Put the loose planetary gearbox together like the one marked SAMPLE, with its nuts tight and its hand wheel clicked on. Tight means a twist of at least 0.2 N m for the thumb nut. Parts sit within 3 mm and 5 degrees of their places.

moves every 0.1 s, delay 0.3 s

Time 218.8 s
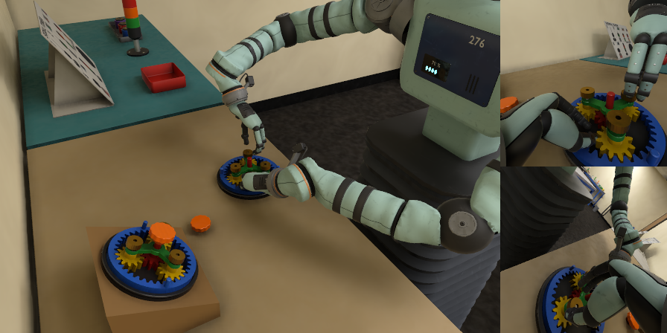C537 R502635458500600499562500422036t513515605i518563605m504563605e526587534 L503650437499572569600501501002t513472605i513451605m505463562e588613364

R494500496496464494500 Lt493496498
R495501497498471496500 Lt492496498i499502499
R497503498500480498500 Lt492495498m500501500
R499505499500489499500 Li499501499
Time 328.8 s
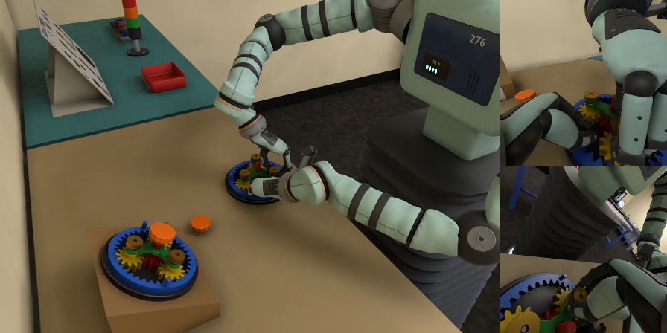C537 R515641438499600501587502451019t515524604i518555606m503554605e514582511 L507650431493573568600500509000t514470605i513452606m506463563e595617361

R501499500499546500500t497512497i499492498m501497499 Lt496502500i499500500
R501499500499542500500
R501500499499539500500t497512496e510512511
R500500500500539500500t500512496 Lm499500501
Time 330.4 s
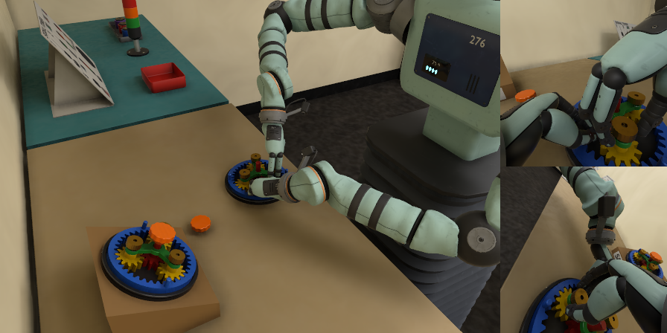C537 R515641438499600502505502400033t514516604i517562605m503561605e520576530 L507650431493573568600501509000t514469605i513452606m505463563e595618361

R500498499500447499500i500499500 Li499498500
R500498499500445499500t500507500i500495500m501495500
R501498499500445499500t498512500i500490500m501490500
R501498498500444499500t495503500i500499500m500500501 Li499498500
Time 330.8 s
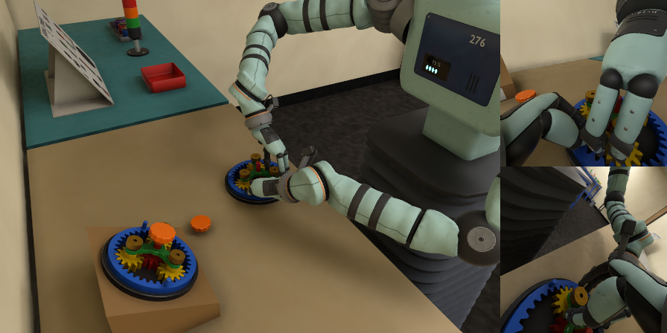C537 R515641438499600501563502422036t513515604i517563605m503564605e517577523 L507650431493573568600501509000t514470605i513453606m505463563e595618361

R500499497500444499500t492509498i500497499m500499500
R500499495500461500500t489514497i500493498m500497499 Lt493501499
R500499497501493500500t495514496i500491498m500494498 Lt496501500m500500499
R501499500501522500500m500496499
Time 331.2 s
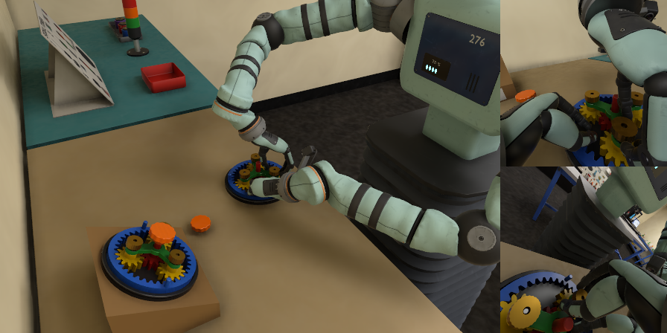C537 R516641438500600499600500504026t519521604i517558605m503560605e511579501 L507650431493573568600501509000t513469604i513452605m505463563e595618361

R502499501500542500500t498511497i499492498 L502509501t495501500
R502499500500552500500 Lm501500500
R501499499500555500500m500499500e510497544
R501499499499555500500t501511497i500494499 Li499497500
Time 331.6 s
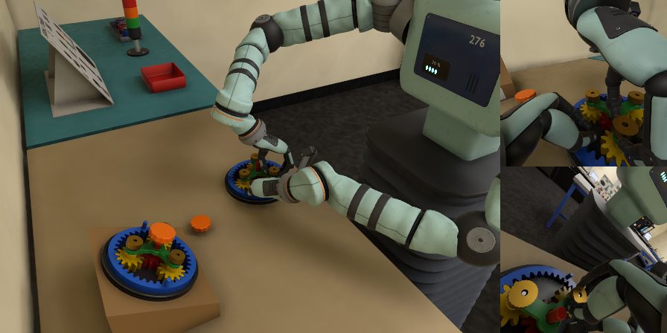C537 R515641438499600501598501480018t514524604i518555604m503555604e512580506 L507650431494573568600501509000t513469604i513453605m505463562e595618361

R501499499499555500500t501512497
R500499499499552500500 Lt495502501
R500499499499547500500
R501499499499542500500 Lt494503501i499498501
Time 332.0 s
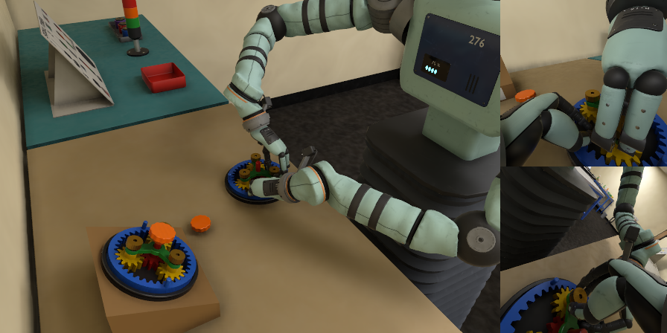C537 R515641438499600502550502414019t513523604i518555605m503554604e517577524 L507650431493573568600501509000t513469604i513452605m505463563e595618361

R501500499499539500500 Lt494504501
R500500499500539500500 Lm500501499
R500500499500542500500t504513497 Lt493505500
R500499499500539501500t502507499i500497499m500499500
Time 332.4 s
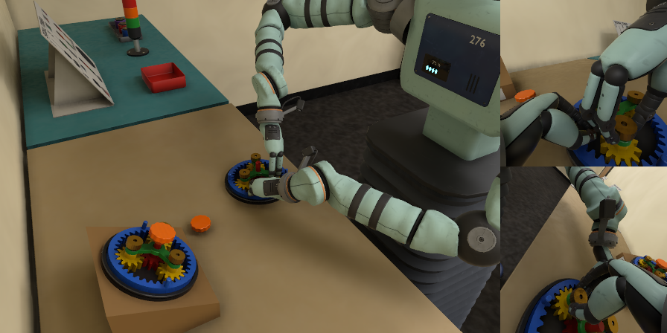C537 R515641438500600502486502401019t511523604i518555605m503555604e520576531 L507650431493573568600501509000t514468604i513452605m505463563e595618361

R499499499500531502500t499497500i500503500m500501500 Lt496503500i500499500
R499500498500520501500t499494501i500506501m500504501 L501508502t497503501
R499500499500509501500t499493500i500507501m500505500
R499500501t500494500i500506500m500505500 L500509502t499497499i500504499
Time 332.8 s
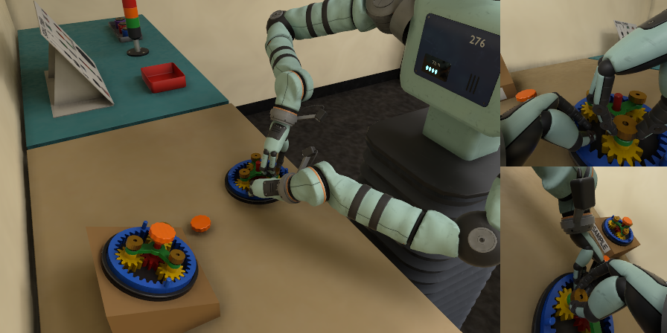C537 R515640438501600501436501423017t513525604i518553604m503555604e523587530 L507650431493573568600501509000t513469604i513451605m505464562e595618361

Rt500494500i500505500m500505500 Lt500491497i501510497m500500498
Lt500486494i502514494m500500497
Lt499488495i501512495
R500499500501496500500i500501500 Lt499493497i501506497m500500497
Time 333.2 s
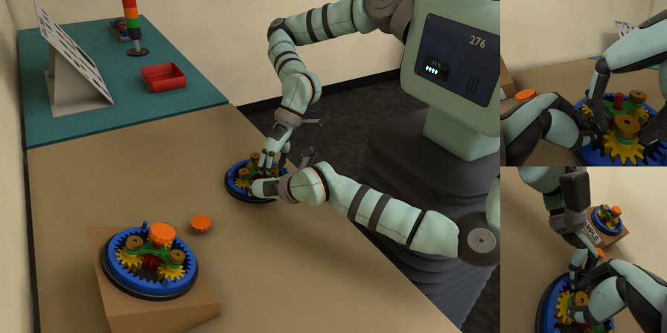C537 R515641438500600501430501429031t512518604i518561605m503561605e524589529 L507651431493573568600501509000t515467604i514454604m505464561e595618361

R500499502501479499500 L503508501i501505498
R500499504501461499500 Lt498492497i501506497m500500497
R499499504500457499500 L502509501
R499498501499459499500 Li501506498m500500497
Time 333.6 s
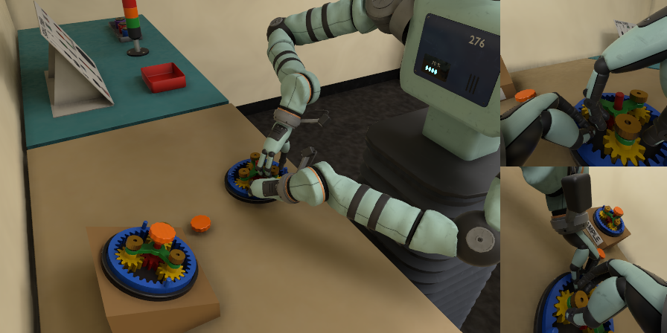C537 R515641438500600502441502420035t512515604i518563605m503563605e523586530 L507651431493573568600501509000t516464602i515458603m505463558e595618362

R499498500499463499500
R499498500499465499500e492488490 Lt497492497i501505498
R499499500500461499500 Lt497494498i501504499m501500498
R500499500500456499500 Lt496496499i500502500m501500498
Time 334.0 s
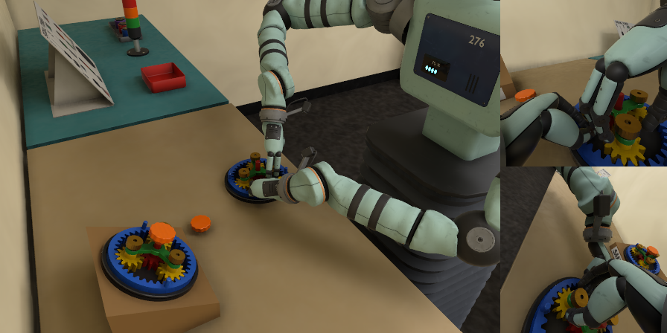C537 R515641439500600502499502400035t512515604i518563605m503563605e519573530 L507651431493573568600501509000t517464603i515459602m505463556e595618362

R500498499499450499500 Lt496497499i499500500m500500498
R500498499499445499500t501503500i500498500m500498500 Lt495498500i499498501m500500498
R501499499500443499500t501508500i500492500m500492500 Lt495499499i499497501m500500499
R501499499501443499500t500502500i500498500m500499500 Lt495500500i499496502m500501501
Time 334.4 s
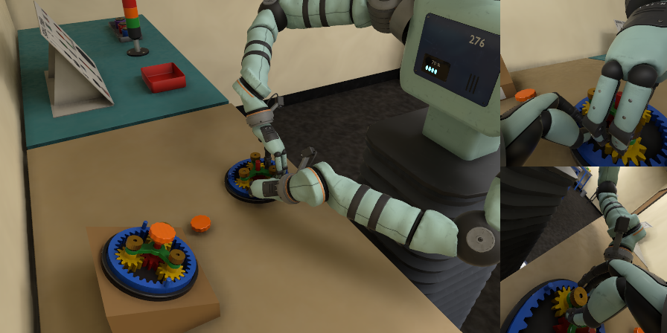C537 R515641439499600502552502415035t512515604i518563605m503563605e517574525 L507651431493573568600501509000t518465603i515460603m506462555e595618362

R500499499501443500500t500506500i500497500m500499500 Lt495501500m500501503
R500499499500449500500t500511498i499494499m500498500 Lt495501500i499496501m500501504
R499499500501477500500t500514497i499492498m500495499 L501509501
R499499500501509500500 Lt495501500i499496501m500500503
